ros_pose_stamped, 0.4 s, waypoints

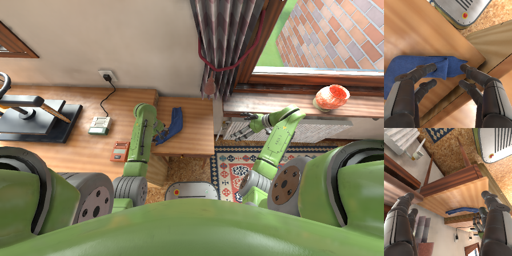R 438 -270 872, 26 48 -84, -87 50 1, 126, tips 18 -74 147, 18 74 147, -18 74 147, -18 -74 147. L 428 184 797, 2 -3 -100, -58 81 -3, 45, tips 19 31 147, 18 -31 147, -18 -31 147, -18 31 147. Base. Camera 95 -2 1545, 45 -1 -89, -2 -100 0
right_pose: {position: {x: 0.4384, y: -0.2702, z: 0.8717}, orientation: {x: -0.480, y: 0.830, z: 0.146, w: 0.244}}
right_gripper: {position: 0.1261}
right_thumb: {thumb_x: 0.0184, thumb_y: -0.0738, thumb_z: 0.1467}
right_index: {index_x: 0.0184, index_y: 0.0736, index_z: 0.1467}
right_middle: {middle_x: -0.0184, middle_y: 0.0736, middle_z: 0.1467}
right_ring: {ring_x: -0.0184, ring_y: -0.0737, ring_z: 0.1467}
left_pose: {position: {x: 0.4280, y: 0.1836, z: 0.7975}, orientation: {x: -0.305, y: 0.952, z: -0.016, w: 0.007}}
left_gripper: {position: 0.0454}
left_thumb: {thumb_x: 0.0187, thumb_y: 0.0306, thumb_z: 0.1469}
left_index: {index_x: 0.0184, index_y: -0.0308, index_z: 0.1466}
left_middle: {middle_x: -0.0184, middle_y: -0.0310, middle_z: 0.1468}
left_ring: {ring_x: -0.0184, ring_y: 0.0310, ring_z: 0.1466}
base: {forward: 0.0000, left: 0.0000, turn_left: 0.000}

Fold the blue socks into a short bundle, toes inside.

right_pose: {position: {x: 0.4384, y: -0.2704, z: 0.8717}, orientation: {x: -0.480, y: 0.830, z: 0.147, w: 0.244}}
left_pose: {position: {x: 0.4253, y: 0.1856, z: 0.8020}, orientation: {x: -0.308, y: 0.951, z: 0.001, w: -0.001}}
left_gripper: {position: 0.0456}
left_thumb: {thumb_x: 0.0187, thumb_y: 0.0313, thumb_z: 0.1471}
left_index: {index_x: 0.0184, index_y: -0.0312, index_z: 0.1468}
left_middle: {middle_x: -0.0184, middle_y: -0.0310, middle_z: 0.1469}
left_ring: {ring_x: -0.0184, ring_y: 0.0317, ring_z: 0.1469}
